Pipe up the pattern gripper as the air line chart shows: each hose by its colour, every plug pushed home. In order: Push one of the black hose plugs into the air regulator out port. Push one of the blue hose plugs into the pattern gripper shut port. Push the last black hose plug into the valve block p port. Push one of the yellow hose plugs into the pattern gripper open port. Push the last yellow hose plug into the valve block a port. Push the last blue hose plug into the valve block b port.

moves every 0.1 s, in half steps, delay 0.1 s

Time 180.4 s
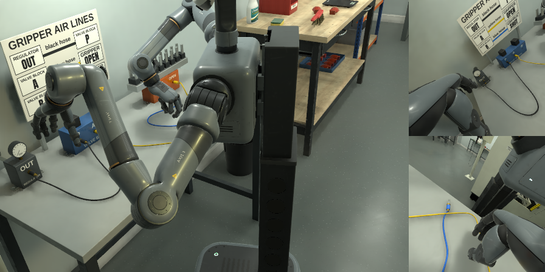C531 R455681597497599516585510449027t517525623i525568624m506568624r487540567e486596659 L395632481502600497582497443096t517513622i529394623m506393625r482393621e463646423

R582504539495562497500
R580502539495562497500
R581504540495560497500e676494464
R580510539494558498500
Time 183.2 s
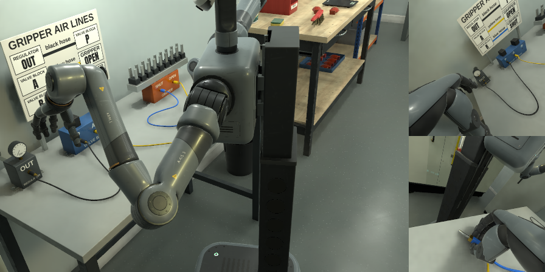C531 R492701615511599502511501401011t517536621i525564624m506564623r487540563e539591654 L395632480501600497582497443096t517513622i529394623m506393625r482393621e463646423

Ri500494499r500500497
R500500500t501507498
Rt501506499i500496499r500501497
Rt500505499m500497500
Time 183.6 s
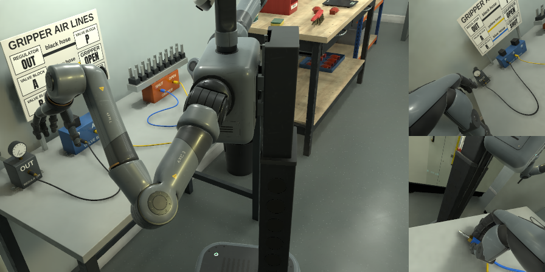C531 R492701615511599502511501401010t517536621i525563624m506563623r487540560e539591654 L395632481501600497582497443096t517513622i529394623m506393625r482393621e463646423

Rt501506499i500496499m500497500r500501498
Rt501508498i500495499m500496499r500501498
R500500500t501510497i500494499m500495499
R500494500t501512496i499493498m500494498r500501499
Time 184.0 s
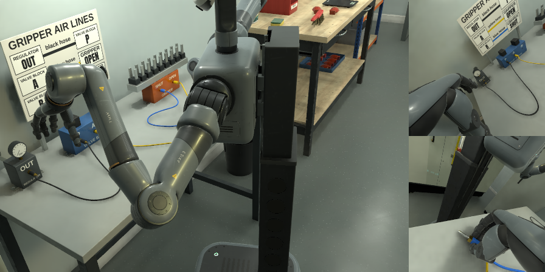C531 R492701615511599502511501401010t517535622i525562624m506562624r487542557e539591654 L395632481501600497582497443096t517513622i529394623m506393625r482393621e463646423

R500488500t501509497i500495498m500495498
R500476500t501508498m500496499
R500466500
R491462496502490501500i500495499
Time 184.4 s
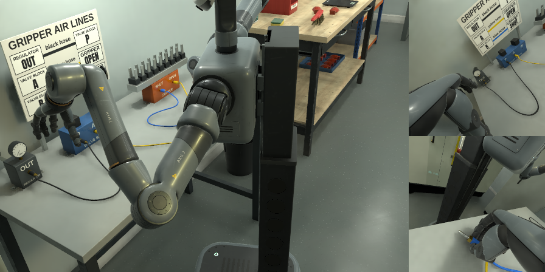C531 R492698615511599502511501401010t517535622i525562624m506562624r486543556e541590652 L395632481502600497582497443096t517513622i529394623m506393625r482393621e463646423

R479460488502478501500
R468460483503466499500
R460460480503458499500t501509497m500495498
R454464479503452502500
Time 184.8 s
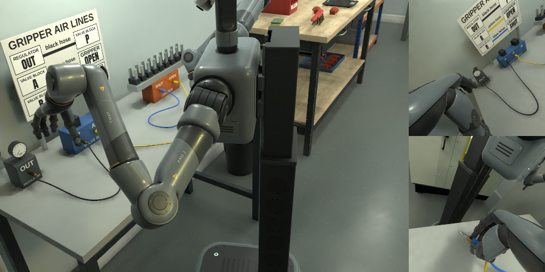C531 R488690613510599505525503403010t517535623i525562624m506562624r486543556e541590653 L396632481501600497582497443096t517513622i529394623m506393625r482393621e463646423

R451470476503450502500
R447478474503450502500t501511497i500494499m500494498
R445486470503450502500t501510497
R444492472503452502500t501512496i499493498
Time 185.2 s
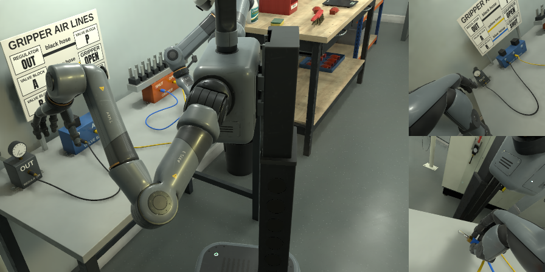C531 R477683608506599511558505419010t517535623i525562624m506562624r486543556e523594660 L396632481501600497582497443096t517513622i529394623m506393625r482393621e463646423

R444494472502452504500t501514495m500493497e390516506
R444498472502452504500i499492497e390510496
R444500472502450504500t502513496i500494498
R444500472501450506500t501514495i499492497m500492497
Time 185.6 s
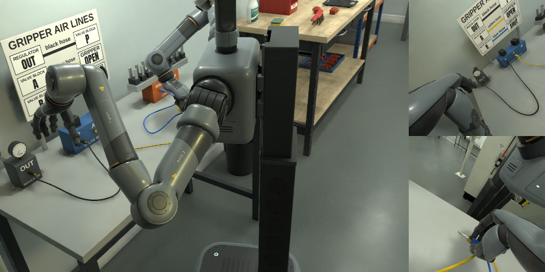C531 R463682601498599514586509450009t517536623i525561624m506561624r486543556e493599661 L395632481501600497582497443096t517513622i529394623m506393625r482393621e463646423

R444500472501450506500t501509497i500494498m500494498
R444500472501452506500m500495498
R444498472501452506500t501510497m500494498
R446498473501452506500t501513496i499493498
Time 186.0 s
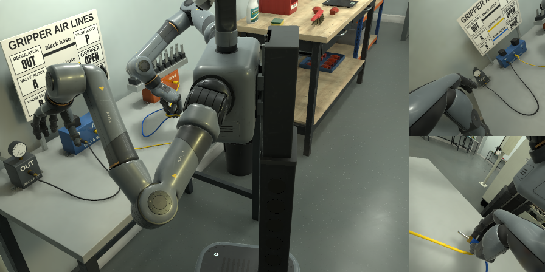C531 R452682595491599513597512480010t518535623i525561624m506561624r486543556e478601657 L395632481501600497582497443096t517513622i529394623m506393625r482393621e463646423

R446500473499450504500t500511497i500494498e434498455
R444500472499450504500t500513496i499493498
R443500474499450504500t501514495i499492498m500493497
R445500475498450506500t501513496
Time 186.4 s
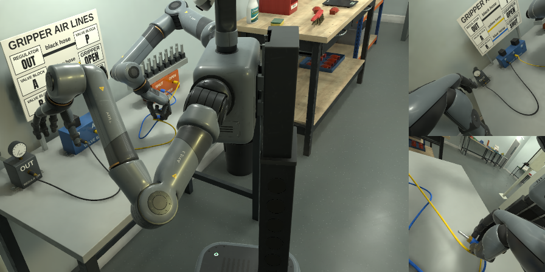C531 R440682589484598508598514517009t517535623i525561624m506561624r486543556e464601648 L395632481501600497582497443096t517513622i529394623m506393625r482393621e463646423

R445502475498452506500t501511496i499493498m500494497
R444504476497452505500t501513496m500493497
R441508480497450505500t501515495i499492497m500492497
R442516490498450503500t501516495i499491497
